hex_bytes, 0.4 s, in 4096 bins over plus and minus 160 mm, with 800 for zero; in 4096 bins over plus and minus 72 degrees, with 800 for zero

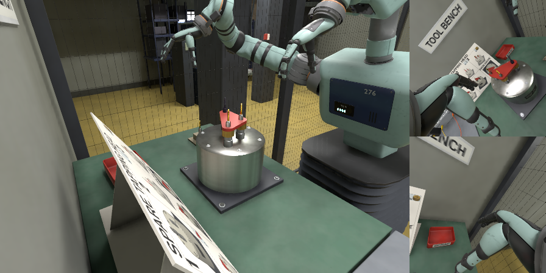R -84 101 725, -20 93 -31, -98 -17 14, 81, tips 13 -11 103, 18 89 104, 3 90 105. L 218 108 548, 0 100 0, 89 0 45, 81, tips 13 10 103, 18 -89 104, 3 -90 105. Base. Camera 429, -1 44 90, 100 3 0

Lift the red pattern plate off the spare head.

6297477A48DA67B7B8000800800800800800800800800800800800800800800800000800800800800800800800800800800800800
